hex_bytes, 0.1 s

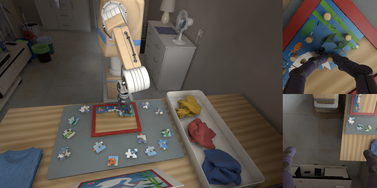R -390 189 858, 0 100 0, 19 0 -98, 126, tips 0 -74 146, 0 74 147. L -45 752 633, 0 100 0, 83 0 -55, 7, tips 0 12 146, 0 -12 146. Base. Camera 805, 7 68 73, 100 -10 0

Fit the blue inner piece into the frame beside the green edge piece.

8008008008008008000008008008008008008007FE80580B800800800FFF800800800800800800800800800
